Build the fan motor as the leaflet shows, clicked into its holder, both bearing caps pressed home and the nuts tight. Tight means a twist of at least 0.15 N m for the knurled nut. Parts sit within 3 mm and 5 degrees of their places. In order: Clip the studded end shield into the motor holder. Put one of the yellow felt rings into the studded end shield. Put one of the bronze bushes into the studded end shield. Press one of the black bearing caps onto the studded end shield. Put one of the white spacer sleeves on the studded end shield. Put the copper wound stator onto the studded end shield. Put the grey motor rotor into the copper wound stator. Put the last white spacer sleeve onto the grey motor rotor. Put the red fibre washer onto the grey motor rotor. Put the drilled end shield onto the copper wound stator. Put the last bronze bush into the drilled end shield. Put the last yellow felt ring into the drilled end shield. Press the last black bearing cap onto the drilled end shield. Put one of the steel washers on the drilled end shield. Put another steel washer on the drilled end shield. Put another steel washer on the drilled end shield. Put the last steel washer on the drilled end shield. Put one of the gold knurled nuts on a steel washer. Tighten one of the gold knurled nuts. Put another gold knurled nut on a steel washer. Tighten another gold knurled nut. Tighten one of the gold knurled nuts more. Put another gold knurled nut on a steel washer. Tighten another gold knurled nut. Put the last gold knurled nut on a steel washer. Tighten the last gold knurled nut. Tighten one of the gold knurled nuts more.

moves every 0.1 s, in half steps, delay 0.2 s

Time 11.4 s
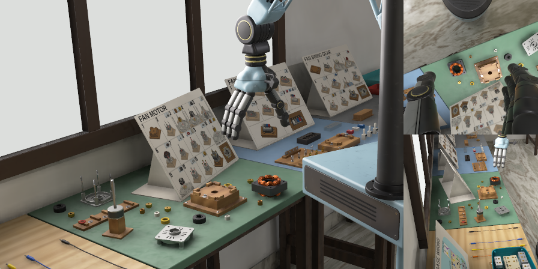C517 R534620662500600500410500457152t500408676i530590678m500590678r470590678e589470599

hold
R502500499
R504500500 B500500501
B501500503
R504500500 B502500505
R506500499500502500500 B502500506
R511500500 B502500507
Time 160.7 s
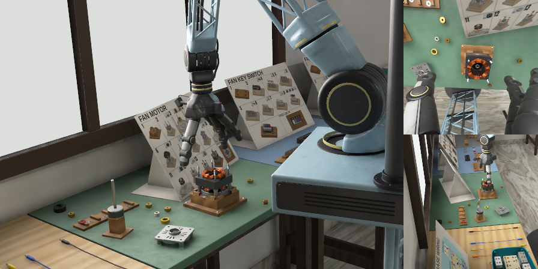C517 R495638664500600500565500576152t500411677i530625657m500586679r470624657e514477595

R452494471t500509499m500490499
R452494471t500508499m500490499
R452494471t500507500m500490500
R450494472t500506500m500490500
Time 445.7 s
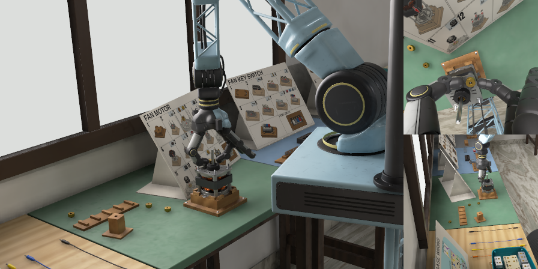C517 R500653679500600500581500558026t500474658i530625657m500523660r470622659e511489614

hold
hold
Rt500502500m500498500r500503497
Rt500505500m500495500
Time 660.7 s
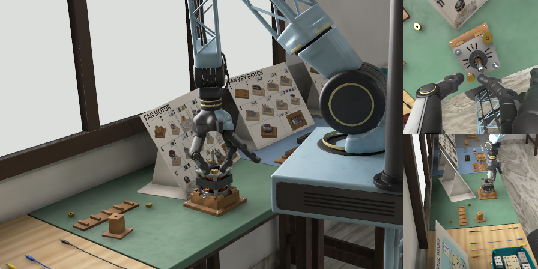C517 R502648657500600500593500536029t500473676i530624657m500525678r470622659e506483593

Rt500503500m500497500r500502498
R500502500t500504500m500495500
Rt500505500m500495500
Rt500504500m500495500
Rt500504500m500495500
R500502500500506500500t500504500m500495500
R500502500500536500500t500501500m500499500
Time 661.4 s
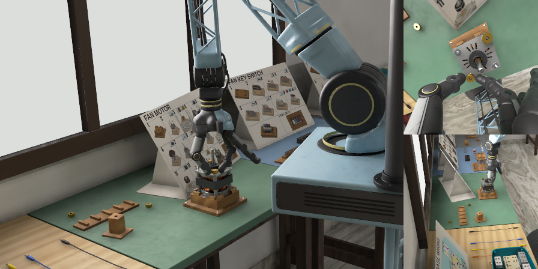C517 R502648657500600500593500536018t500478676i530624657m500519678r470622660e505483593

R500502500500570500500t500508497i500497503m500487495r500501499
R500502500500588500500t500517493i500494505m500475488r500498502
R500500500501586502500t500523489i500492506m500466482r500494505
R500500504501556502500i500492506r500492506
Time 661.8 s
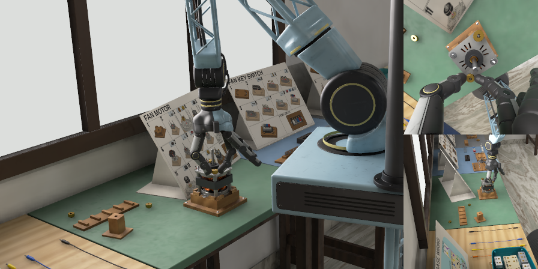C517 R502649657500600500600500502015t500479676i530623658m500517678r470621661e500485590

R502500510502522499500t500523490i500492506m500469484r500492506
Ri500492505r500494505
Rt500515494i500492505m500475488r500494504
Rt500509496i500495503m500482492r500496502
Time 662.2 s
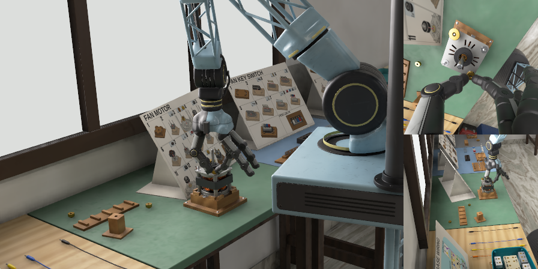C517 R502648656499600500595501470003t500485673i530611667m500512675r470612668e498486587

Rt500503499i500502499m500494498r500502499
Rt500499500i500505497m500499500r500506496
Rt500499500m500500499r500506496
Rt500499500m500500499r500505496
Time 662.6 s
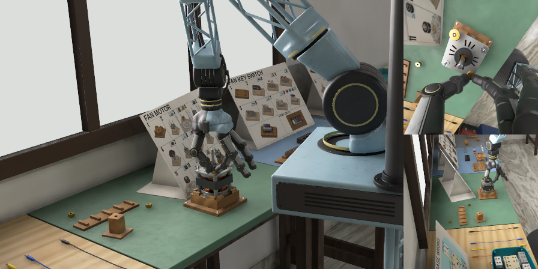C517 R502648656499600500595501470005t500485673i530609668m500512676r470606672e498486587

Rt500499500
Rt500497500m500501500r500505496
Rt500492501i500505497m500507501r500510493
Rt500490502i500508494m500509502r500508494
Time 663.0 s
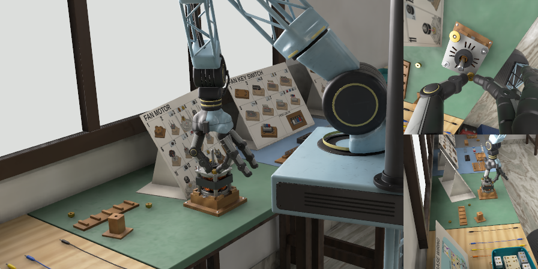C517 R502648657500600500595500470010t500482674i530612666m500515676r470607671e498487587

Rt500490502i500509493m500510502r500514489
Rt500495501i500507494m500505501r500510491
R500498500t500499501i500505496m500501501r500508493
R500498500500494500500m500499500r500505496
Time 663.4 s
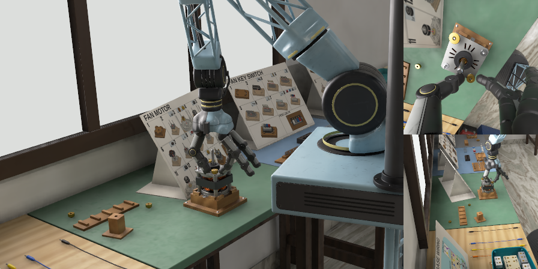C517 R502649657500600500595500470031t500472675i530621659m500526678r470620661e498487587

R500498500500462500500
R500498500500428500500
R501498502500412500500
R501500502500416500500
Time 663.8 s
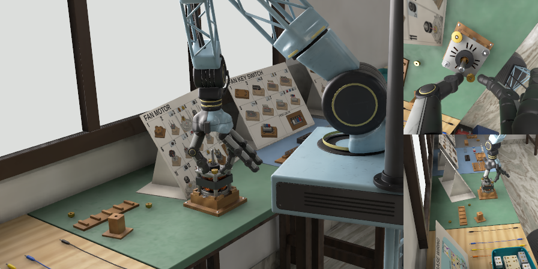C517 R502648657500600500599500489029t500472676i530624657m500525678r470625657e501485590

R500500500500448500500
hold
R500498500500498500500
hold
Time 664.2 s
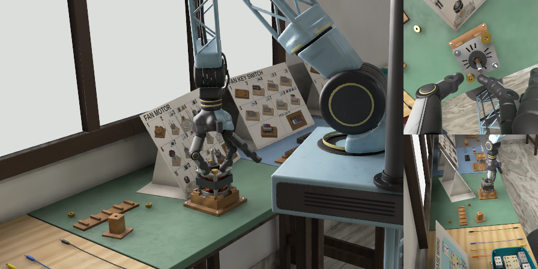C517 R502648657500600500593500537029t500472676i530624657m500525678r470625657e506482594

hold
hold
hold
R500502500t500504500m500497500
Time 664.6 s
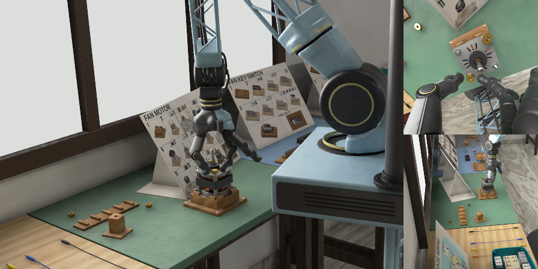C517 R502648657500600500593500537029t500472676i530624657m500525678r470625657e506482594

Rt500505500m500495500
R500502500t500505500
Rt500505500m500495500
Rt500505500m500495500
R500500500500506500500t500501500m500495500
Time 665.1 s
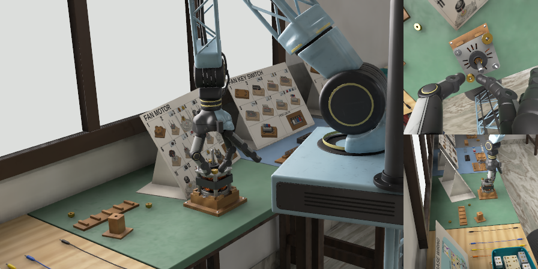C517 R502648657500600500593500537020t500477676i530624657m500520678r470625657e506482594

R500500500500530500500t500504499m500494498
R500500500500554500500t500513495i500495505m500481492r500497503
R499500498500566500500t500521491i500493506m500470485r500493506
R499500498500564500500t500522490i500493506m500467482r500491508e466518474
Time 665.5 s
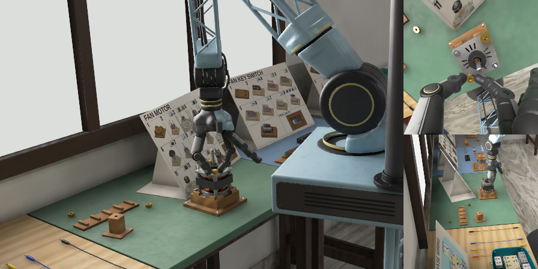C517 R502648658500600500597500522013t500480676i530624657m500516678r470625657e504484592

R500500500500542500500t500521491i500492506m500468483r500492506
Ri500492506r500492506
Ri500492506r500494505
Rt500517492i500492505m500470485r500498502
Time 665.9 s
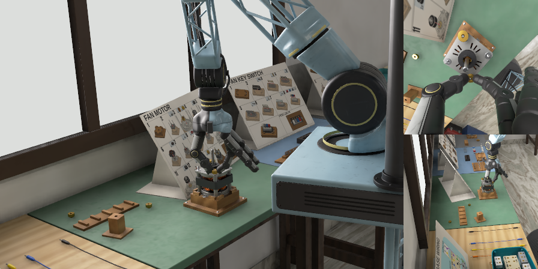C517 R502648657500600500599500485007t500484674i530615665m500514677r470613667e499486589

Rt500511495i500495503m500480491
Rt500504499i500501499m500493498
Rt500499500i500506496m500499500r500501500
Rm500500499
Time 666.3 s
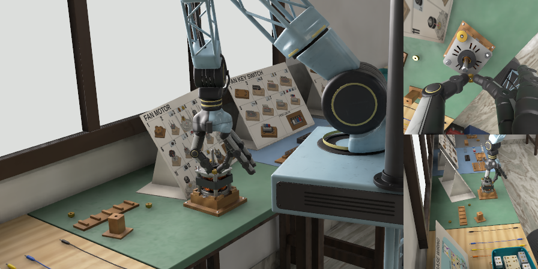C517 R502648657500600500599500485007t500484675i530606671m500515677r470608670e499486589

Rm500500499
Rt500500499m500500499r500500501
Rt500497500m500502500r500498502
Rt500492500i500504497m500507500r500505497
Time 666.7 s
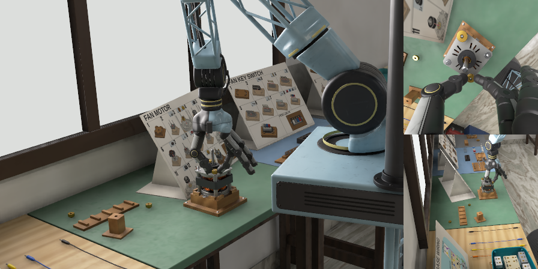C517 R502648657500600500599500485011t500482675i530612667m500517677r470609669e499486589

Rt500490501i500508494m500509501r500508494
Rt500493501i500510492m500506501r500509493
Rt500497501i500508493r500509492
Rr500509493
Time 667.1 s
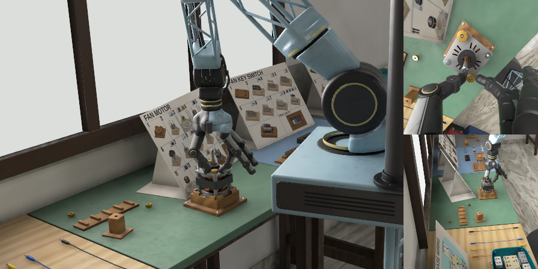C517 R502648657500600500599500485026t500475675i530617663m500524678r470614666e499486589

Ri500503497r500507494
hold
R500498500500496500500
R500498500500472500500r500501499
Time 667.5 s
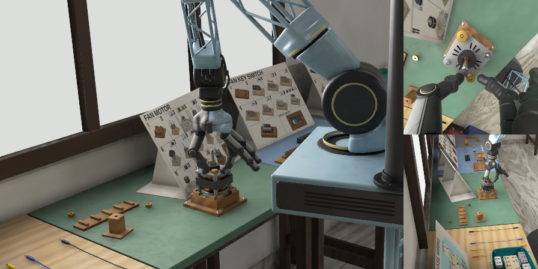C517 R502648657500600500599500485029t500473676i530624657m500525678r470623658e499486589

R502500499500444500500
R502500499500432500500
R500500500500436500500
R499498498500460500500
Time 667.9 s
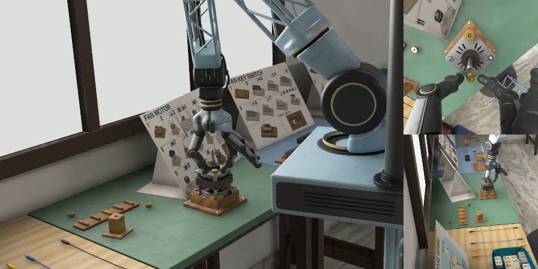C517 R502648657500600500599500513029t500473676i530624657m500525678r470624657e504483592

R500500500
R500500500
hold
hold
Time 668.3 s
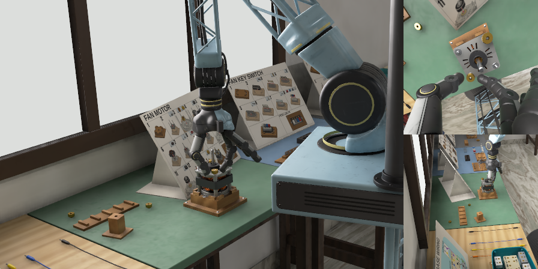C517 R502648657500600500593500537029t500473676i530624657m500525678r470624657e506482594

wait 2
Rt500504500m500496500
R500502500t500506500m500495500
Rm500495500
Rt500506500m500495500
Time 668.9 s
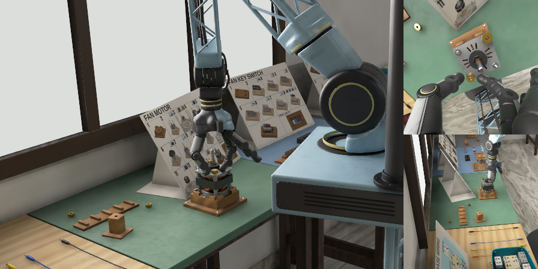C517 R502648657500600500593500536023t500476676i530624657m500522678r470624657e506482594

Rt500505500m500495500
R501500502500504500500t500502500m500495500
R501500502500532500500t500505498i500500501m500493497r500499501
R500500500500564500500t500514494i500496503m500480491r500494505
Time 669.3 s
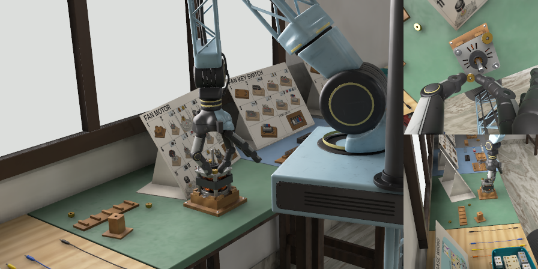C517 R502648657500600500594500535016t500479677i530624657m500518679r470624657e505483593

R500502500500578500500t500523489i500493506m500469484r500493506
R500500500500580500500t500524488i500492506m500467482r500492506
R500500500500580500500t500522490i500492506m500468483r500492506
R500500500500574500500t500521491i500492506r500492506
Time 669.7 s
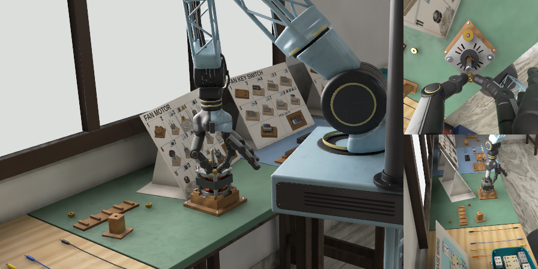C517 R502648657500600500599500483008t500483674i530618662m500514677r470618663e499486589

R500500500500546500500t500520491i500492505r500492505
R500502500500516500500i500492505r500492505
Rt500517492i500492505m500470484r500492505
Rt500512495i500492504m500475487r500492505
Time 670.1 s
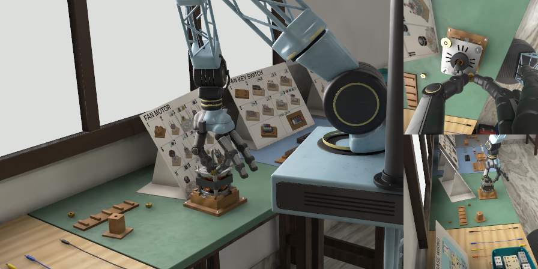C517 R502647657499600500586501449000t500491671i530608669m500510675r470608669e496488585

Rt500512495i500492504m500477489r500492504
R500502500500500500500t500512495i500493504m500476488r500494503
Rm500477489r500495502
Rt500514494i500496502m500478489
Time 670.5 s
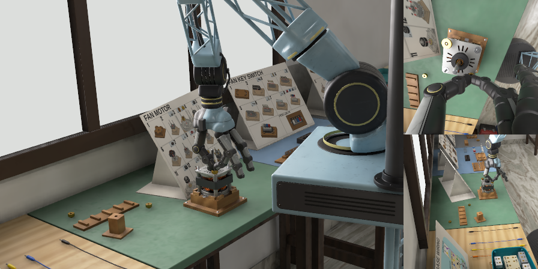C517 R502646657499600500586501448000t500491672i530599674m500504673r470598675e496488584

Rt500516493m500478488r500497501
R500506500i500498501m500477488
Rm500477487
Rt500513494i500503499m500481490r500504499
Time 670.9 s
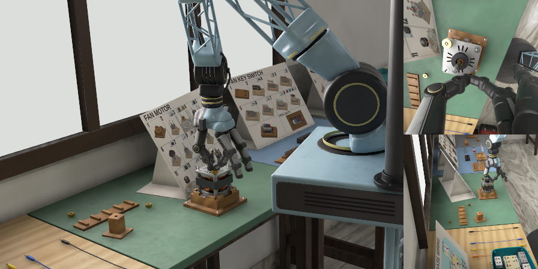C517 R502646657499600501586501448000t500490673i530595676m500504673r470595676e496487585

Rt500500499i500515492m500497498r500516492
Rt500487503i500517491m500515504r500517490
Rt500483503i500520487m500521505r500519488
Ri500516489m500520505r500516489
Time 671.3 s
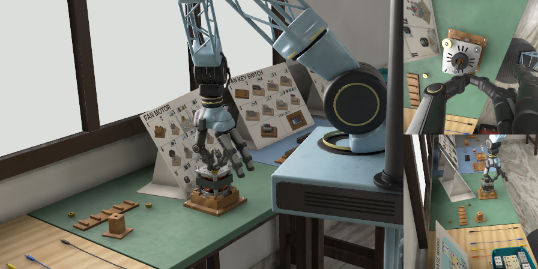C517 R502646657499600501586501449000t500487673i530607670m500506673r470607670e497487585

Rt500492501i500512490m500520506r500511491
hold
Rm500505501r500503497
R500498500i500504496m500499500
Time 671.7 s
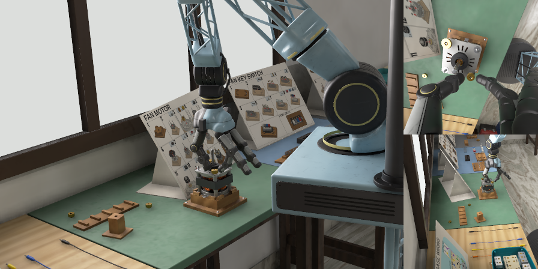C517 R502647657499600500586501449030t500473676i530622660m500526678r470623658e496488585

hold
R500498500500478500500
R500498500500446500500
R501498502500426500500
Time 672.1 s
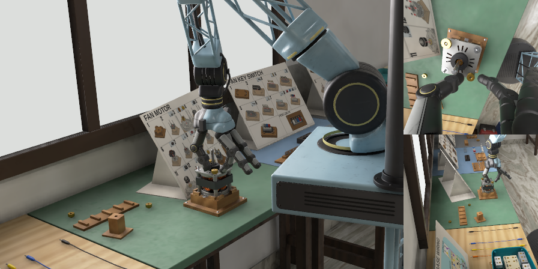C517 R502647657499600500591501459029t500473676i530621660m500525678r470624657e497487585

R501500502500420500500
R500500500500420500500
R499498498500422500500
R500498500500442500500
